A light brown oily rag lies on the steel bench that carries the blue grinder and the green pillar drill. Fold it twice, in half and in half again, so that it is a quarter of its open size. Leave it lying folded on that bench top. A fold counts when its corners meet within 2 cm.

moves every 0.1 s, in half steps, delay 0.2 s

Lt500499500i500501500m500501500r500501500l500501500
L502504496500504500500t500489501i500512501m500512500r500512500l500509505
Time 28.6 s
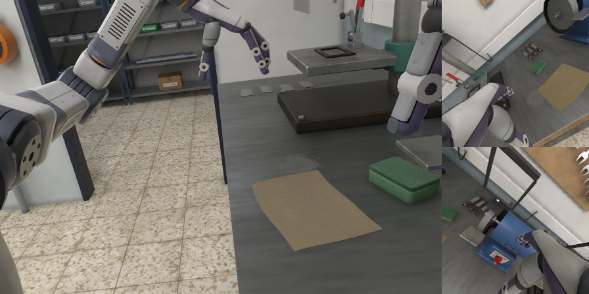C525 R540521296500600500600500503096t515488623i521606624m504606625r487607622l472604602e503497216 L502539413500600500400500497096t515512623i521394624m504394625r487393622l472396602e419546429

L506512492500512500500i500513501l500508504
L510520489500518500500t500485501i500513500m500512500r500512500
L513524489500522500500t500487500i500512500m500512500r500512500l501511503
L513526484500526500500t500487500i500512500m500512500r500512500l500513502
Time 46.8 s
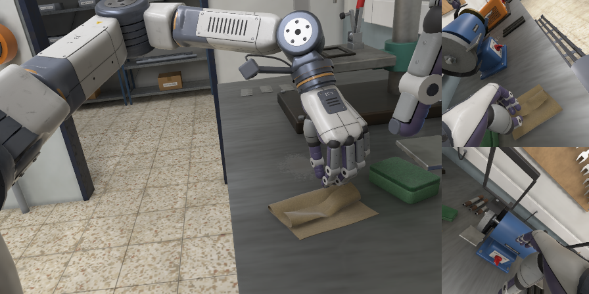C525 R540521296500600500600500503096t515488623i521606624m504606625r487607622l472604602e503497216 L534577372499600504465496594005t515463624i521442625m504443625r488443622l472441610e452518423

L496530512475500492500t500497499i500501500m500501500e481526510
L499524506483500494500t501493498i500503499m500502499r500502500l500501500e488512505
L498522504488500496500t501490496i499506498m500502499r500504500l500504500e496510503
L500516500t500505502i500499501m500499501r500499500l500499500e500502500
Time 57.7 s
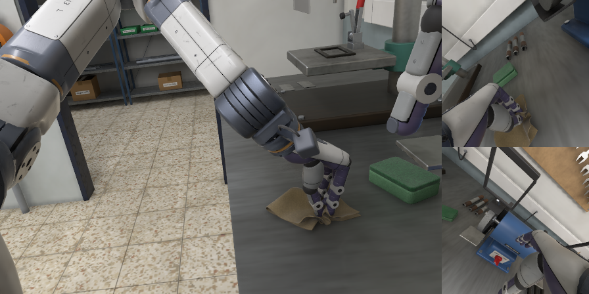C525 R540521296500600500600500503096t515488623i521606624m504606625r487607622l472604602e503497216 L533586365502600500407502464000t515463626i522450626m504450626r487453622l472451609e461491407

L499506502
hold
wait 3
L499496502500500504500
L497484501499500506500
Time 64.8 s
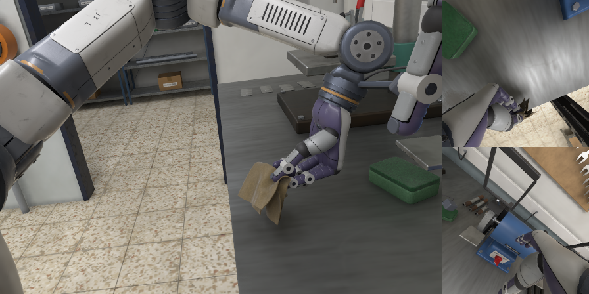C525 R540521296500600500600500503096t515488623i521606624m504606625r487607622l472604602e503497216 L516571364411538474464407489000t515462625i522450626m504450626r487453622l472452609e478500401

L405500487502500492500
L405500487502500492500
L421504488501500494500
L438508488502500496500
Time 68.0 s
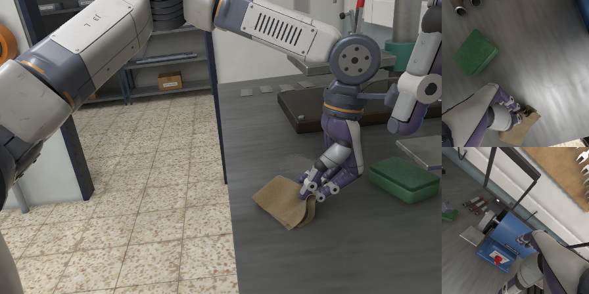C525 R540521296500600500600500503096t515488623i521606624m504606625r487607622l472604602e503497216 L528583369426564479438423482000t515462625i522450626m504450626r487453622l472452609e476501402

hold
L508504502499500502500
L514506503499502502500
L521510504499502502500
L521510504499502502500
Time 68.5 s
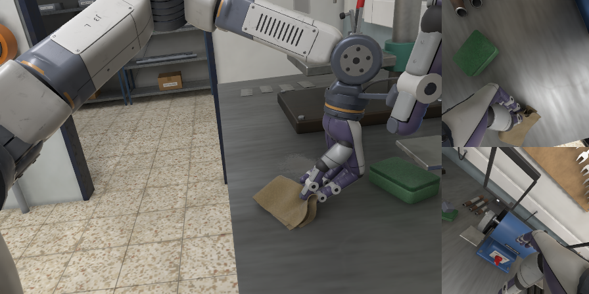C525 R540521296500600500600500503096t515488623i521606624m504606625r487607622l472604602e503497216 L529583369426564479439423483000t515462625i522450626m504450626r487453622l472452609e477502402

L521508504499502502500
L519506503500504500500
L516504504
L512504502500502500500
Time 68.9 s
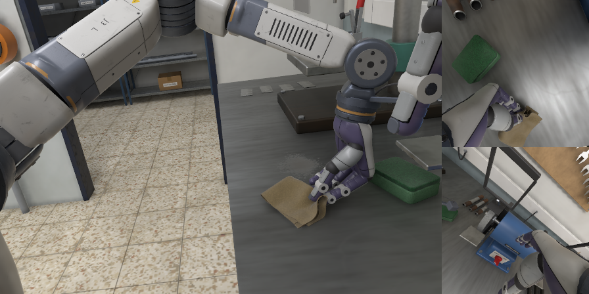C525 R540521296500600500600500503096t515488623i521606624m504606625r487607622l472604602e503497216 L533585370425563480439422484000t515462625i522450626m504450626r487453622l472452609e481504400

L506502501
hold
hold
L494486499500502504500
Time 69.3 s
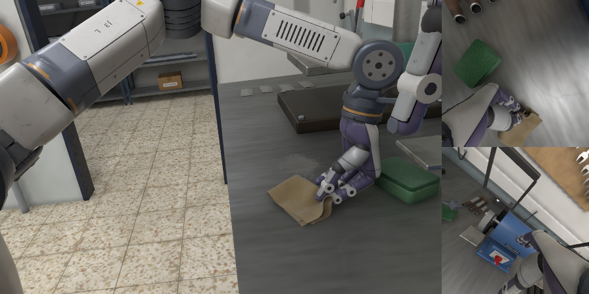C525 R540521296500600500600500503096t515488623i521606624m504606625r487607622l472604602e503497216 L534585370425563481439422485000t515462625i522450626m504451626r487453622l472452609e482505399

L486470497498502508500
L479460496496502512500
L471460496497502514500
L461464493497504514500
L448472491497504514500
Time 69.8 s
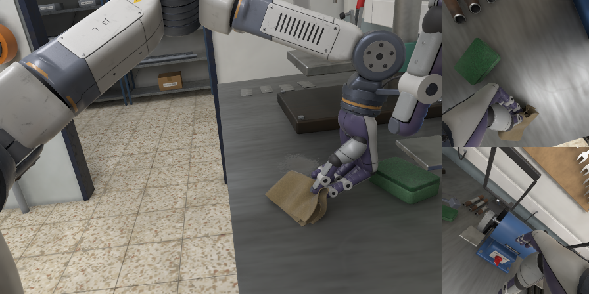C525 R540521296500600500600500503096t515488623i521606624m504606625r487607622l472604602e503497216 L531579370421558481444419487000t515462625i522450626m504450626r487453622l472452609e481502399

L436478489497504514500
L425482488497504514500
L423486487496504512500
L423490487498502508500
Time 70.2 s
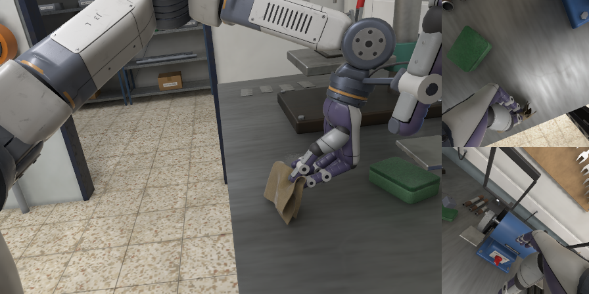C525 R540522296500600500600500503096t515488623i521606624m504606625r487607622l472604602e503497216 L520573368415550482451413489000t515462625i522450626m504450626r487453622l472452609e475499402

L424496490500502504500
L423500492499502502500
L426506491500502500500
L429510493500502500500
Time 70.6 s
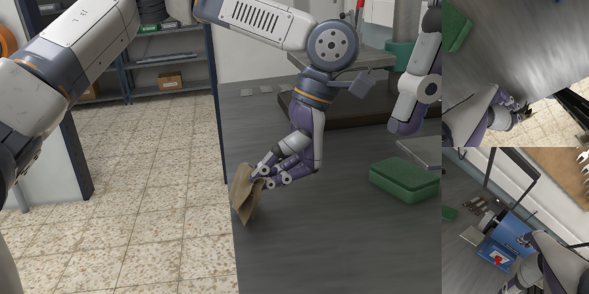C525 R540522296500600500600500503096t515488623i521606624m504606625r487607622l472604602e503497216 L504572366413546483455411491000t515462625i522450626m504450626r487453622l472452609e465498409

L443512493501502498500
L459514497
L479522496500502496500
L494530499501500494500
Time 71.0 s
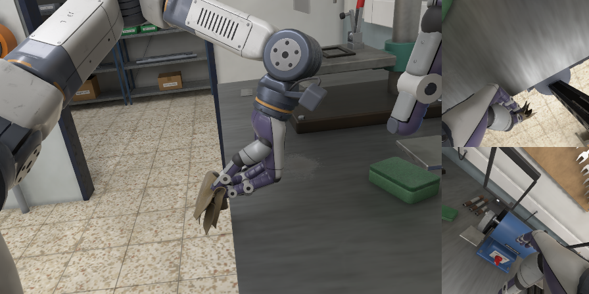C525 R540521296500600500600500503096t515488623i521606624m504606625r487607622l472604602e503497216 L490574364413547484454412492000t515462625i522450626m504450626r487453622l472452609e457499414

L500534500502500492500
L504532502501500489500
L509526500501500489500
L515516501502500492500
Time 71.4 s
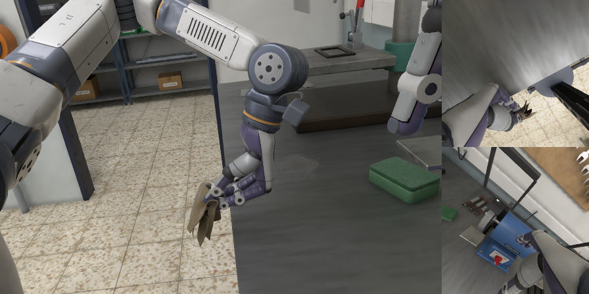C525 R540522296500600500600500503096t515488623i521606624m504606625r487607622l472604602e503497216 L490580364415551485450414491000t515462625i522450626m504450626r487453622l472452609e456501415

L525508504502500492500
L533506506502500492500
L535504507501500494500
L537504508501500494500
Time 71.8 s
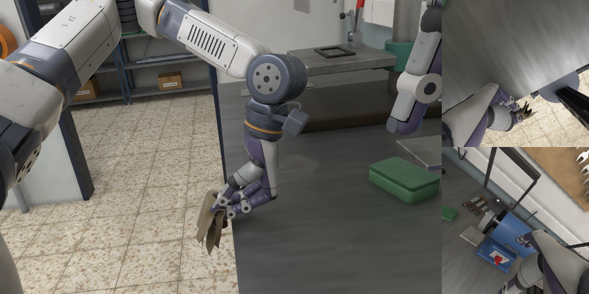C525 R540521296500600500600500503096t515488623i521606624m504606625r487607622l472604602e503497216 L493583365418556485445417490000t515462625i522450626m504450626r487453622l472452609e458501414

L537504506502500492500
L537506506502500492500
L535506507502500492500
L529504506501500494500
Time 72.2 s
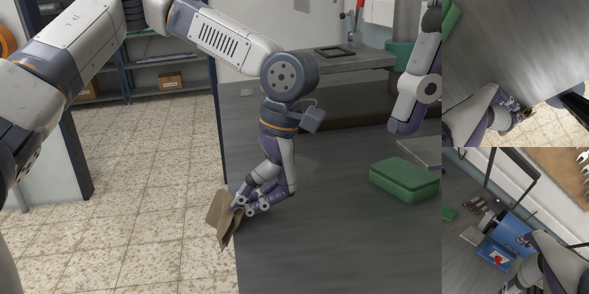C525 R540521296500600500600500503096t515488623i521606624m504606625r487607622l472604602e503497216 L501584366421560486441420489000t515462625i522450626m504450626r487453622l472452609e462501412

L518502505500500496500
hold
hold
hold
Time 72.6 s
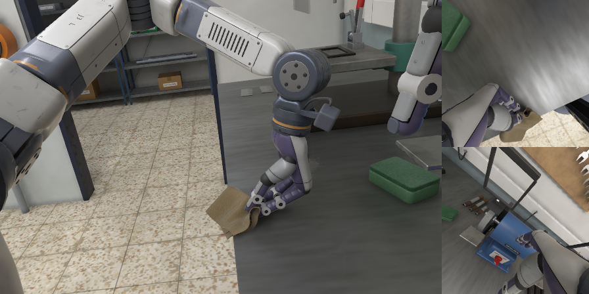C525 R540521296500600500600500503096t515488623i521606624m504606625r487607622l472604602e503497216 L506585367423563486438422489000t515462625i522450626m504450626r487453622l472452609e463501411

L501500498
L507500499
L514500503
L522500505
L525502504
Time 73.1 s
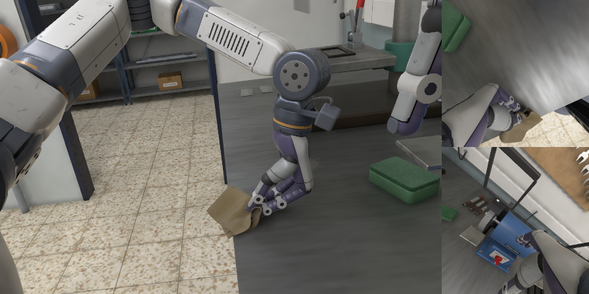C525 R540521296500600500600500503096t515488623i521606624m504606625r487607622l472604602e503497216 L507585367424563486438422489000t515462625i522450626m504450626r487453622l472452609e464501411

L527502505
L529500506
L529500506
L529500504
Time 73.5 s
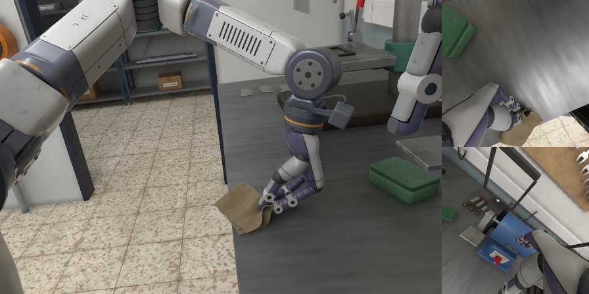C525 R540521296500600500600500503096t515488623i521606624m504606625r487607622l472604602e503497216 L513585368423563486438422489000t515462625i522450626m504450626r487453622l472452609e468501409

L529500506
L529500506
L529500506
L529502504
